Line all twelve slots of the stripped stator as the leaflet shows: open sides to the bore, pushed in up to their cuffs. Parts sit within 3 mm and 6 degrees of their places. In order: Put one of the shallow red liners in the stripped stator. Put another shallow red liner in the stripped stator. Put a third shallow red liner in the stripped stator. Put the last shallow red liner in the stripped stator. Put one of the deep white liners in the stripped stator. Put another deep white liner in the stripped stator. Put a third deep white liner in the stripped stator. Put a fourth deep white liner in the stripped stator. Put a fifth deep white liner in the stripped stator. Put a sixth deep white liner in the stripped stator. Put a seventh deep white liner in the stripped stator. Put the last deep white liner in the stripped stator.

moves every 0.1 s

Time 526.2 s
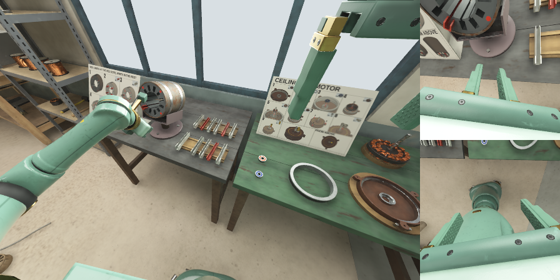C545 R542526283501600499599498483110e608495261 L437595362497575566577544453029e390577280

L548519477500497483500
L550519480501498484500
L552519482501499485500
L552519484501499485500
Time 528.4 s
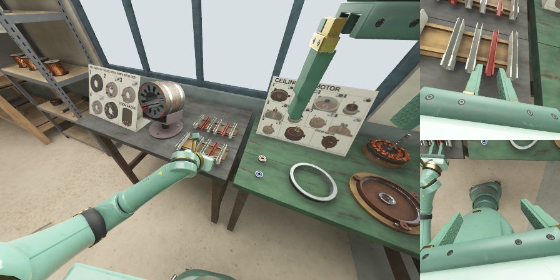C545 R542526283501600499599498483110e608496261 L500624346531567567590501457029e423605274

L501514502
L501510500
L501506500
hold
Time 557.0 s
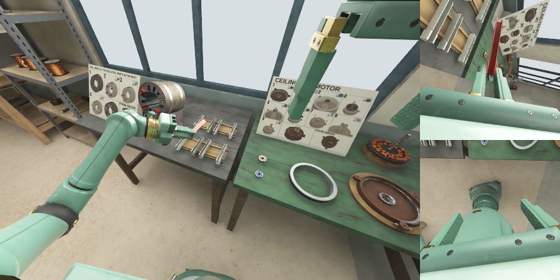C545 R542526283501600499599499483110e608496261 L487589344585544528547412495015e403596274

L468477489489497483500e481499479
L468477492489496484500e482498480
L467476494489496484500
L466478497489496483500
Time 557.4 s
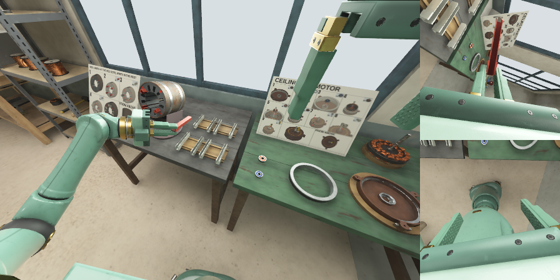C545 R542526283501600499599499483110e608496261 L474579339592528528525404512015e395595265

L466479501489496483500
L465480504489495484500
L467482506489495484500e495500490
L468483509489494484500e499502492
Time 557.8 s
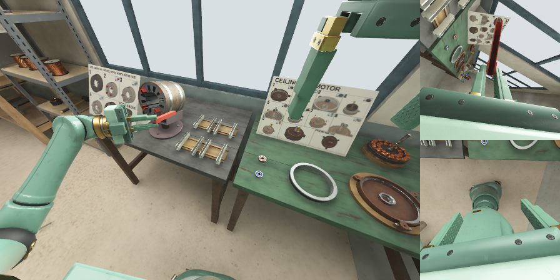C545 R542526283501600499599499483110e608495261 L458569340595509531498405531015e391594260

L468484512489494484500
L470486515490494484500
L472488517491494484500
L474489520491493484500
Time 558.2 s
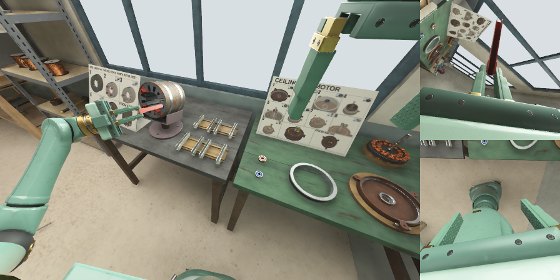C545 R542526283501600499599498483110e608496261 L446563347592492539474414544015e391594259

L476491522491493484500
L478493527491493483500
L481496532492493484500
L489501536495495489500
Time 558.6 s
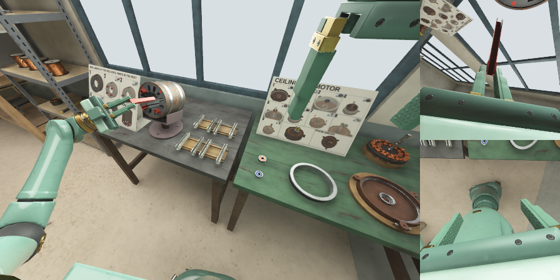C545 R542526283501600499599498483110e608496261 L436560358584477549451429550015e395595263

L496505535497497494500
L501505526
L503504516
L503502506
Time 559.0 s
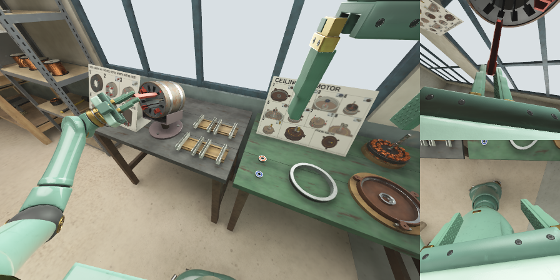C545 R542526283501600499599498483110e608495261 L436562369581474552446433551015e399594272

hold
hold
hold
L501500503
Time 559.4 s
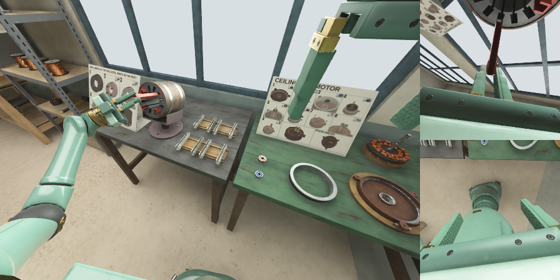C545 R542526283501600499599498483110e608496261 L436562370581474552446433551015e399594272

L502501505501500500500
L503502506
L502502505
L502501504
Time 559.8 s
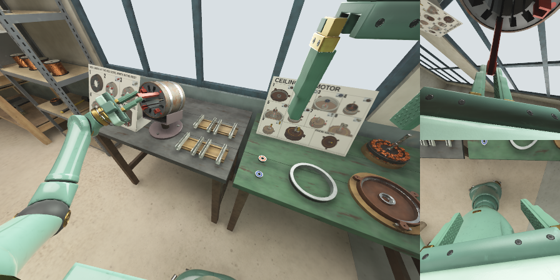C545 R542526283501600499599498483110e608496261 L437563372581473552446433550015e401594274

L501501503
hold
hold
hold
L503501505
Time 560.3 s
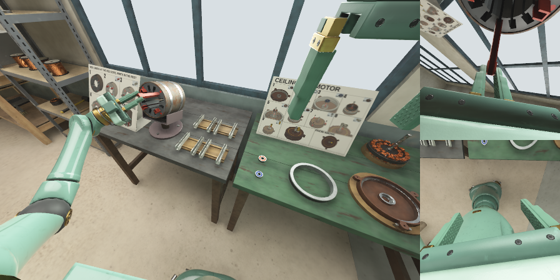C545 R542526283501600499599498483110e608496261 L437563373581473552446433550015e402594275

L506504511
L509507519
L510508524
L512509525
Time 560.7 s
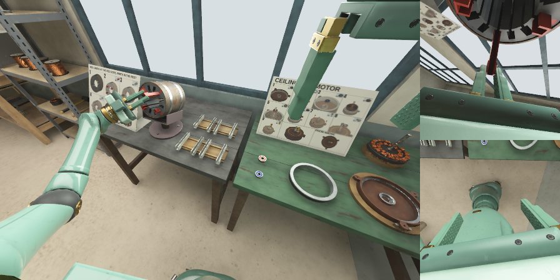C545 R542526283502600499599498483110e608495261 L441566380581473552446433551016e406592282

L512509525
L510509523
L508507520
L505505514
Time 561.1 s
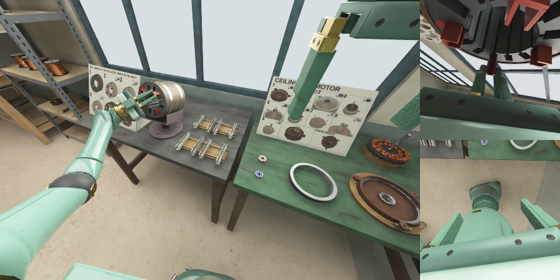C545 R542526283502600499599498483110e608495261 L445570390581473552446433551015e413587291

L504504510
L502502505
hold
hold
hold
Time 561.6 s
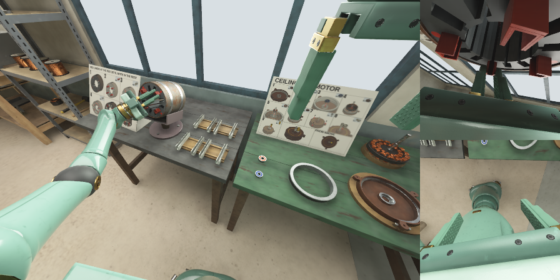C545 R542526283501600499599498483110e608496261 L446571393581473552446433551015e415585294

L500500501500499500515
hold
hold
hold
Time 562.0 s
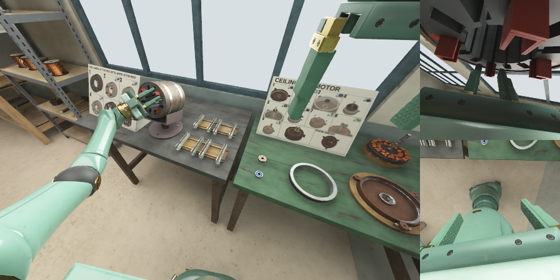C545 R542526283501600499599498483110e608496261 L446571393581473552445433550030e415585294

L499499497
L497497493
L494496485500500501500
L488496471501501503500
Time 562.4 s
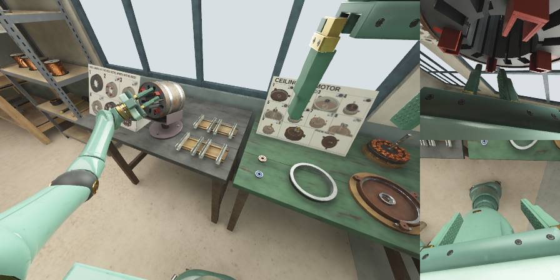C545 R542526283501600499599498483110e608496261 L445570390581474552446433550030e413587291

L484498460502502505500
L483503458505504509500
L486508462507506513500
L489512466509507515500
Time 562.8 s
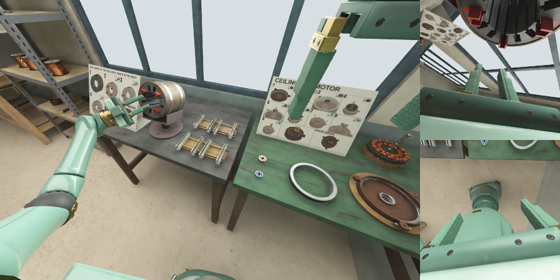C545 R542526283501600499599499483110e608496261 L438572374586482548457424548030e402592278

L491513469509507515500
L492514471510507515500
L492516473511507516500
L493517474511507515500
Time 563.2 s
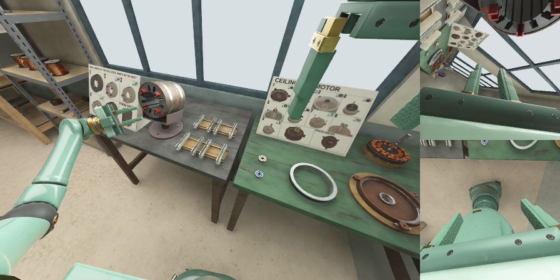C545 R542526283501600499599498483110e608496261 L435578362592495538480410539030e396591271

L493518474511506515500
L495519475511506515500
L495519476512505515500
L497520478512505515500
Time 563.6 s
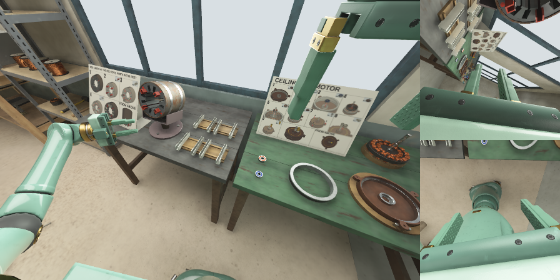C545 R542526283501600499599498483110e608496261 L432586352594510531502403524030e392592265

L498521479511505515500
L499520481511504515500e499505486
L499520483511504515500e501507486
L501520485511504515500
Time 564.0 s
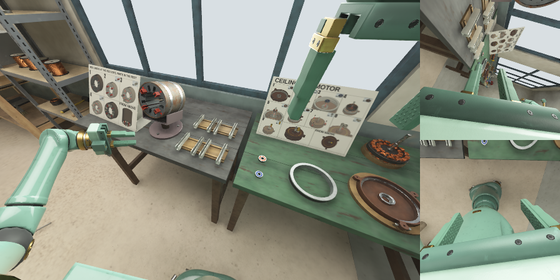C545 R542526283501600499599498483110e608496261 L431596344592526529525403507030e391594258

L502520487511503515500
L503519489511503515500
L505519490511503515500
L506517493511502515500
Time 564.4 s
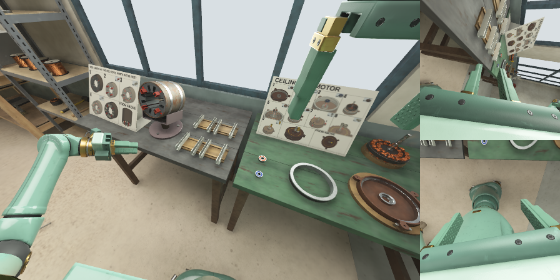C545 R542526283501600499599498483110e608495261 L432604339586540531545411490030e392597253

L507517495512502516500
L508516497512501516500e513512492
L509516499511501515500e515513492
L511514501511501515500e516513494
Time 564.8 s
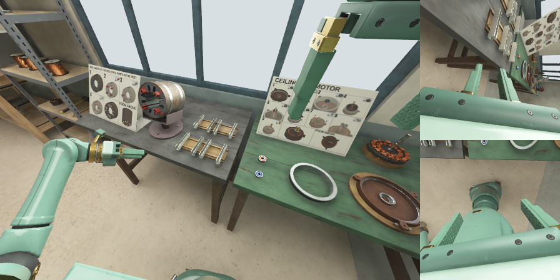C545 R542526283501600499599498483110e608496261 L435611338576553537563427475030e397602249

L512513502511501516500
L513512505511500515500
L514511507512499515500
L515509509512499515500
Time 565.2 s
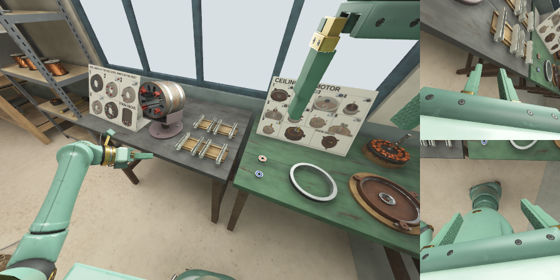C545 R542526283502600499599498483110e608495261 L440616341563562547577448464030e404607247

L516507510511499515500
L517506513511499516500e525511504
L518505515511499516500e527511506
L520504516510498516500e527509508
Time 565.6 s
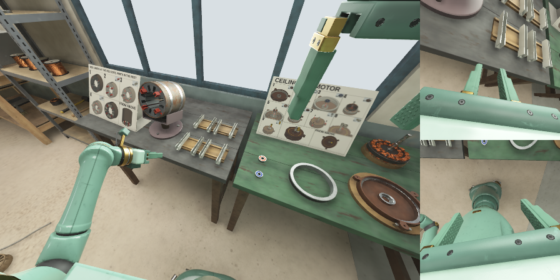C545 R542526283502600499599498483110e608496261 L446619345550566556586470459030e414611248

L521503518509498516500e527507510
L525502522508498515500
L527501524507498513500
L522499520504499508500
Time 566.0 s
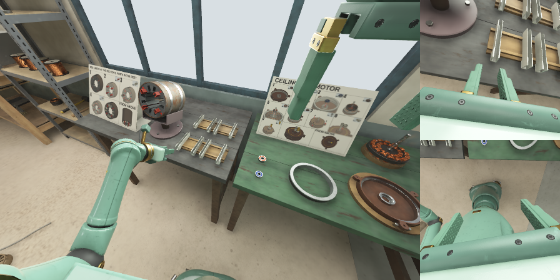C545 R542526283502600499599498483110e608496261 L457620355532567567591497459030e425614255

L515498514502499504500
L507499507
L502500501500500500500
hold
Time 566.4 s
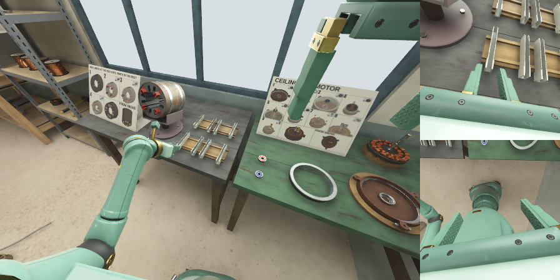C545 R542526283501600499599498483110e608496261 L461620359529567568591501459030e429613258

hold
L501503503
L502507505
L503512507
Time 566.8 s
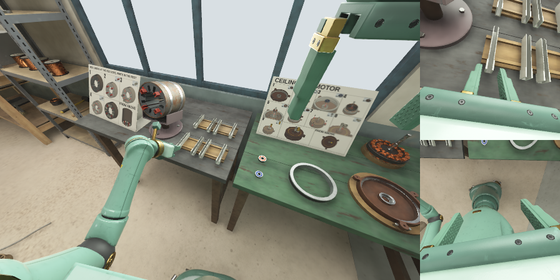C545 R542526283501600499599498483110e608496261 L461622360529567568591501459030e429613259

L503516507
L502517505
L501514502
L500510500
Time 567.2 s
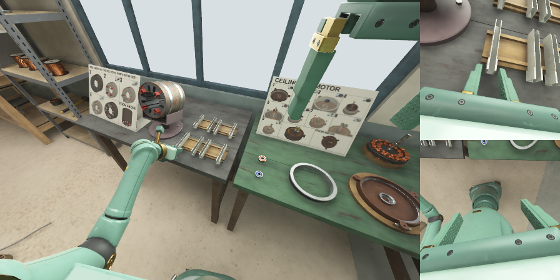C545 R542526283501600499599498483110e608496261 L462628362530567568591501459030e430613258

L500506500
L500503500
hold
hold
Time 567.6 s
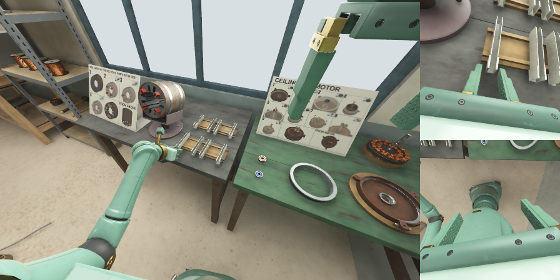C545 R542526283501600499599498483110e608496261 L462630363529567568591501459030e430613258

L500499500500500500470
hold
hold
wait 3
L497490495
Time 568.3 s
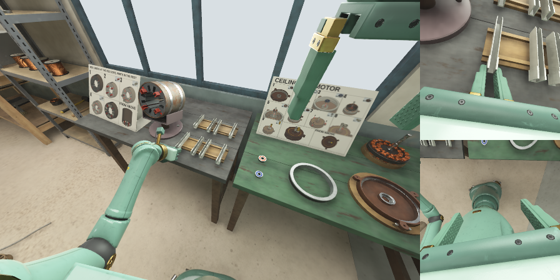C545 R542526283501600499599498483110e608496261 L462630363529567568591501459015e430613258

L493479490
L484469483499500501500
L475465478498501503500
L467465476497501505500e480495500
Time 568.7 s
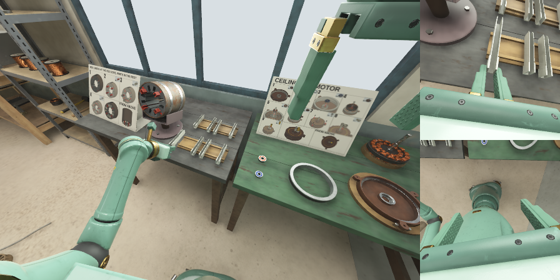C545 R542526283501600499599499483110e608496261 L456618356528568567591502459015e425613257

L464467477495500506500
L461469480495500507500
L457469483495500509500
L455469488494501509500
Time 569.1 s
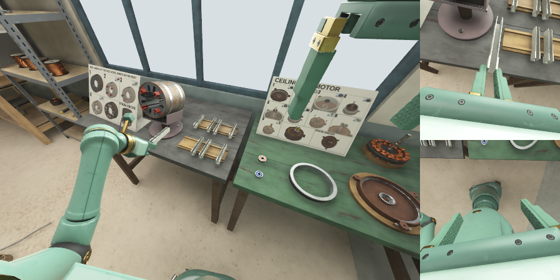C545 R542526283501600499599499483110e608496261 L440605348521575563591509459015e413609259

L454468493494501509500
L456469503493501510500e461466523
L457470512493501511500e466461529
L466475525493502511500e479463535
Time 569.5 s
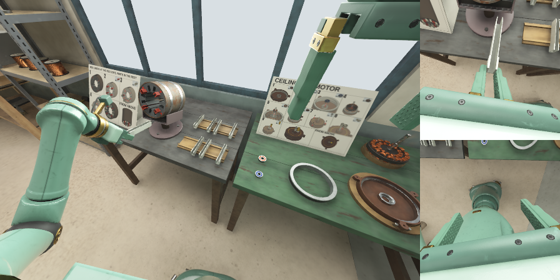C545 R542526283501600499599498483110e608496261 L421592349511583555588518456015e397595268

L476481535494502511500e494468538
L487488539497501508500e509479536
L498496536e518492527
L503502526e518499518
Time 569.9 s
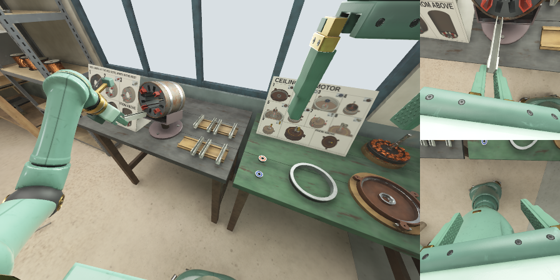C545 R542526283502600499599498483110e608495261 L415587364503587550585524453015e399585283

L505503515
L504502507
hold
hold
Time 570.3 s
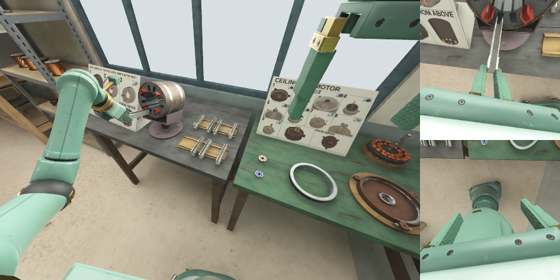C545 R542526283502600499599498483110e608495261 L416587368503586551585525453015e402585285

L500500499
L500500500
L501501502
L503502505
L503502506
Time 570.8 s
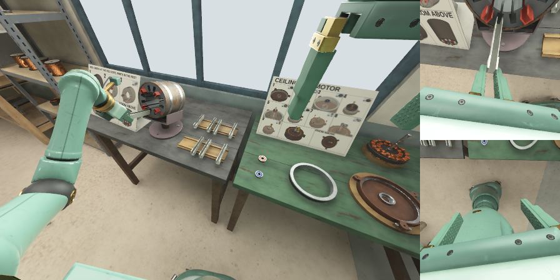C545 R542526283501600499599498483110e608496261 L416588369503586550585525453015e403585286

L502501505
L501501503
L501501503
hold
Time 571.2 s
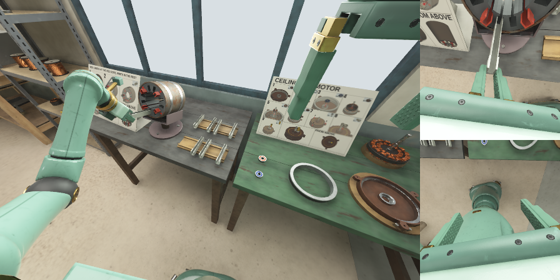C545 R542526283501600499599498483110e608496261 L417589371503586551585525453015e404585287

hold
hold
L503502505
L505504511
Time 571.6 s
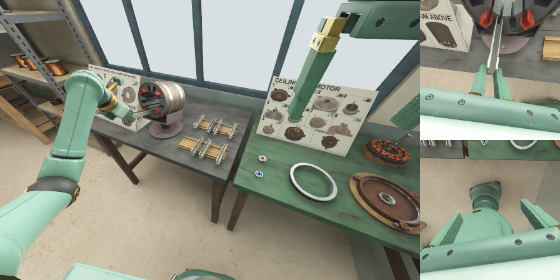C545 R542526283501600499599498483110e608496261 L418589372503586551585525453015e405585288

L508507518
L510509523
L512510526
L511509526
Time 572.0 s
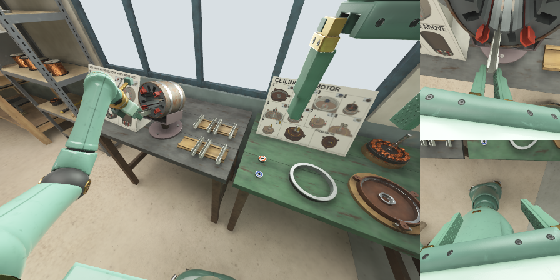C545 R542526283502600499599498483110e608495261 L422593381503587550585524453016e411583293

L510508523501501501500
L509507519
L507505514501500500500
L504503509
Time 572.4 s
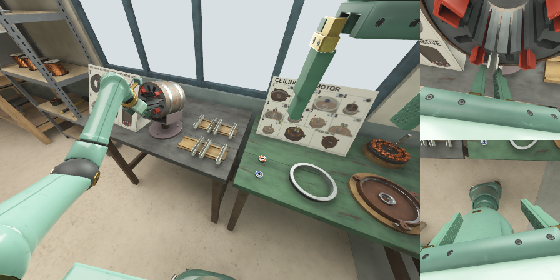C545 R542526283502600499599498483110e608495261 L425597390503586550584525453015e415580297

L502501505
hold
hold
hold
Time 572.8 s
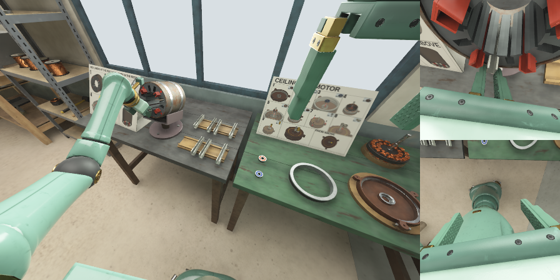C545 R542526283501600499599498483110e608496261 L426597391503586550584525452015e416580298

L501500501
L501500501501500500514
L501500501501500500505
hold
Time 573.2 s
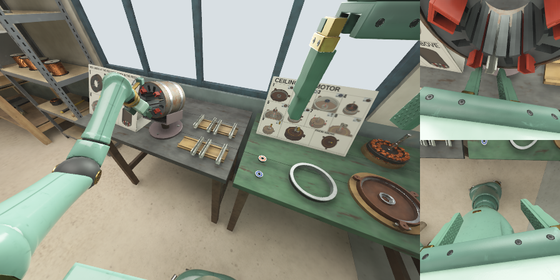C545 R542526283501600499599498483110e608496261 L426597390502586551584525453027e416580298

hold
L499499498
L497497492
L495494484500500500510
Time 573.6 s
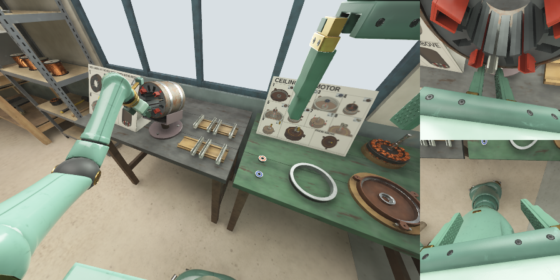C545 R542526283501600499599498483110e608496261 L425597389502586551584526453020e415581297

L494491471
L496491459501500499500e485520476
L506495452503499496500e486526469
L518500453505499492500e490528466
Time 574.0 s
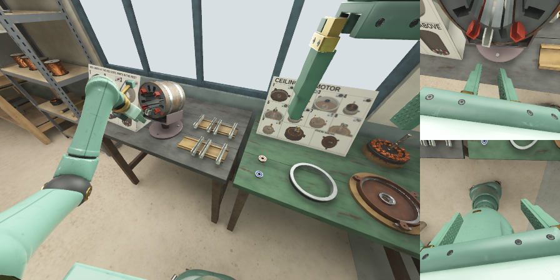C545 R542526283501600499599498483110e608496261 L425594374504584553585525454030e410589287

L530506458505499490500e498528467
L540511465505498489500e508529469
L546515473505498489500e516528473
L550518479506499489500e522527474
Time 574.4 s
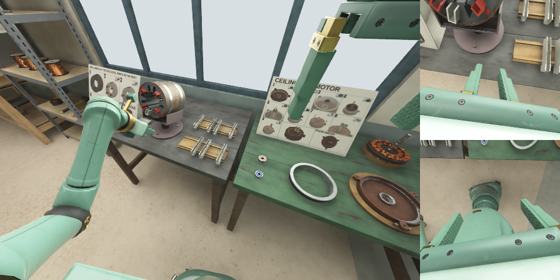C545 R542526283501600499599498483110e608496261 L440598359515578561589516458030e412601274

L551521485505500489500e526525475
L550523489505500490500
L550524491504500491500
L549525492504500492500
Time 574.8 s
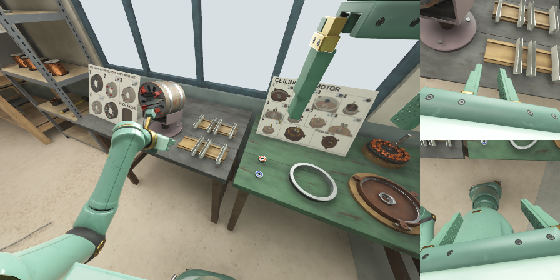C545 R542526283501600499599498483110e608495261 L461607354525571566591506459030e423610264

L545526493503500494500
L539525493502500496500
L529519494
L518513495
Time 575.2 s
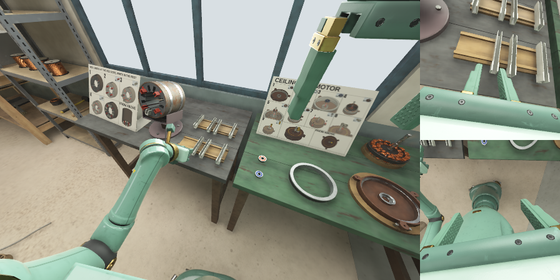C545 R542526283501600499599498483110e608495261 L478618351529567568592501460030e431614258

L508506497
hold
hold
L501504502
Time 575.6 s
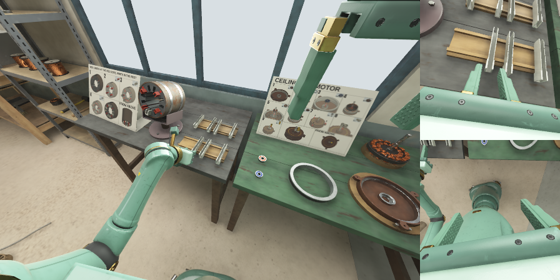C545 R542526283501600499599498483110e608495261 L480619351529567568591501460030e432614257

L503508504
L504514506
L504518506
L502518504
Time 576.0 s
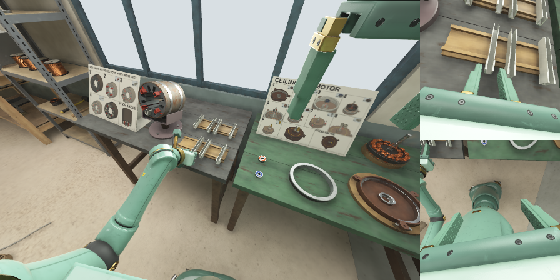C545 R542526283501600499599498483110e608496261 L481624353529567568591501460030e432614257

L501515502
L500510501
L501506500
hold
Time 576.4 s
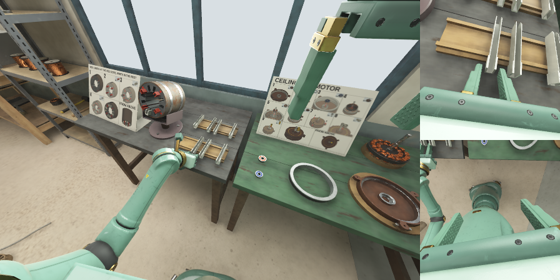C545 R542526283501600499599498483110e608495261 L482630354529567568591501460030e432614257

hold
hold
L500500499500500500470
hold
